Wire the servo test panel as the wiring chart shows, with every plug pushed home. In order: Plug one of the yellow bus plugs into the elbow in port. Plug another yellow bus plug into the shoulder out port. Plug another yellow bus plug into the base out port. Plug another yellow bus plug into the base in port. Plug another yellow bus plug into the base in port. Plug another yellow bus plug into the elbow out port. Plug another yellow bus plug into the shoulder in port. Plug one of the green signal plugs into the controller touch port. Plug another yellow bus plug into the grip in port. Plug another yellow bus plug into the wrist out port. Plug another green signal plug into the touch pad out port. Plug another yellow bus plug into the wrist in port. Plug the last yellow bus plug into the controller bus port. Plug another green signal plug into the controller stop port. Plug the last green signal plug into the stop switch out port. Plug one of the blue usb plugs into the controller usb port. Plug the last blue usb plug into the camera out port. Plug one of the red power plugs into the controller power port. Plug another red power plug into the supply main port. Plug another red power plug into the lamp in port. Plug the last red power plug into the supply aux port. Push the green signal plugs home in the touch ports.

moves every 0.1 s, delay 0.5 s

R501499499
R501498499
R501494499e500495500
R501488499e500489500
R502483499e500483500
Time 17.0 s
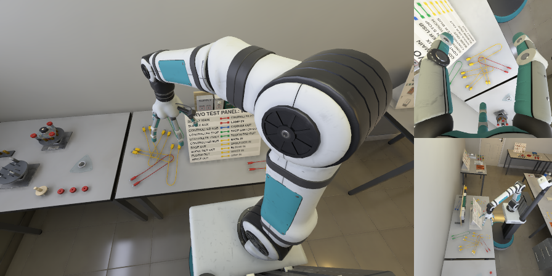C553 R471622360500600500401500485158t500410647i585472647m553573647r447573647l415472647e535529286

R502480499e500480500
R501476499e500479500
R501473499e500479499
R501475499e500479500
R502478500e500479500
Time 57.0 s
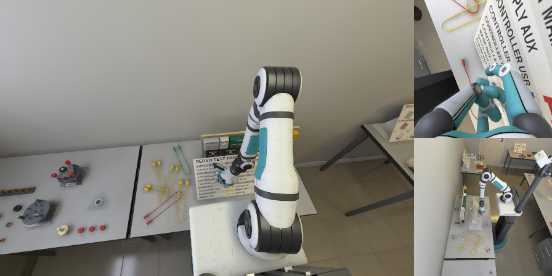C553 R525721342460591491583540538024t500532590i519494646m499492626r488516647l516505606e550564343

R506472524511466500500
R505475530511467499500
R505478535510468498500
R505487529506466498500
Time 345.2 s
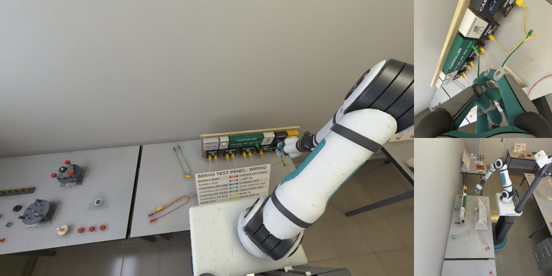C553 R603685374477586545479541411018t500532587i505495642m495490625r494503642l518506602e582543308

R494499498500502500500
R493499499501502500500
R494499499501502500500
R494499499500502500500
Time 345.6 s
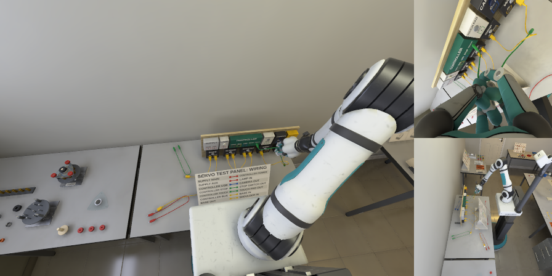C553 R601685374478586546477541412018t500532586i505495642m495490625r494503642l518506602e581543308

R494499498500502500500
R494499498
R494499499501501500500
R494499499500502500500
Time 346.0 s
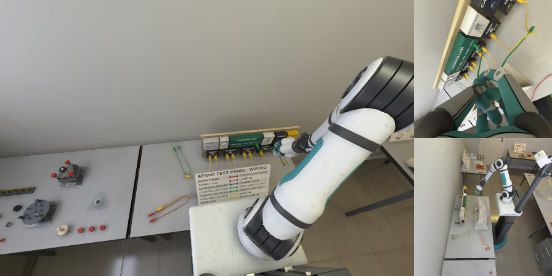C553 R599685374480586547475542413018t500532586i505495642m495490625r494503642l518506602e579542307

R494499498
R494499498500501500500
R494499499
R494499500501501500500
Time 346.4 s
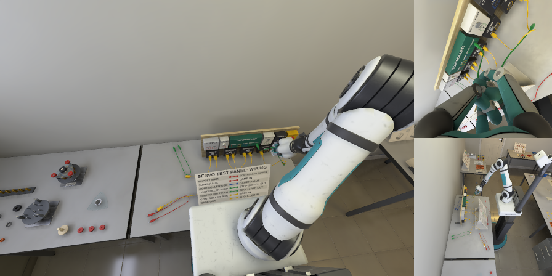C553 R597685374481586547473542413018t500532586i505495642m495490625r494503642l518506602e578541307

R494499499
R494500498500501500500
R494500499
R494499500
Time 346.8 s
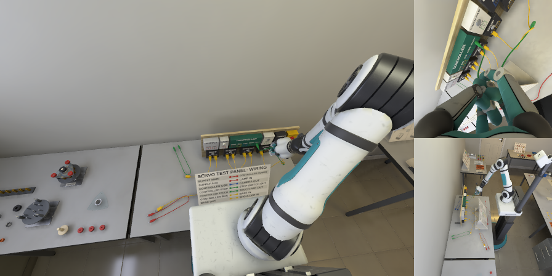C553 R594685373482586548471542414018t500532586i505495642m495490625r494503642l518506602e576540307

R494499499
R494499499500501500500
R494500499
R494500498
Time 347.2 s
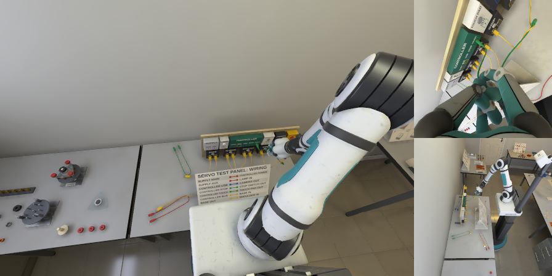C553 R591685373483586548470542414018t500532587i505495642m495490625r494503642l518506602e575540307

R495500498
R495499499
R494499499501501500500
R494500499
